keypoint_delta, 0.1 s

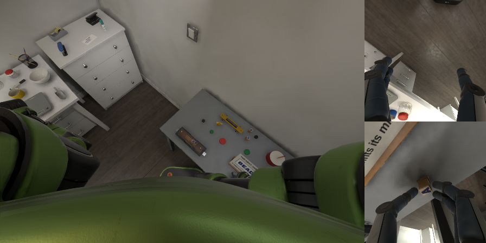R 325 999 -2, -22 97 -14, 19 -10 -98, 28, tips 0 -23 146, 12 22 147, -12 22 147. L -720 767 216, 0 100 0, -8 0 -100, 126, tips 0 75 145, 12 -74 147, -12 -74 147. Base. Camera 1029, 0 92 39, 100 0 0

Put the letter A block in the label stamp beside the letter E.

R500501500502499495500500504t500503500i500497500m500498500 L500500500500500500500500500 B500500500
